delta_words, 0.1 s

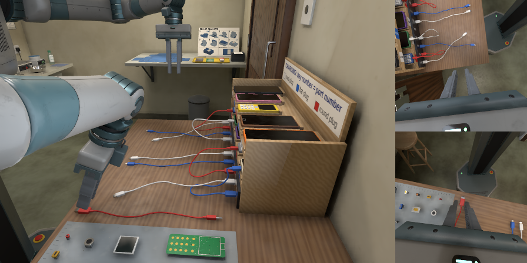R -247 370 408, -42 91 0, 2 0 100, 22. L -92 207 944, -2 98 -21, -100 0 8, 24. Camera 416, 0 45 89, 100 0 0

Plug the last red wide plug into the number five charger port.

R left 1 down 7 cw 4 L right 0
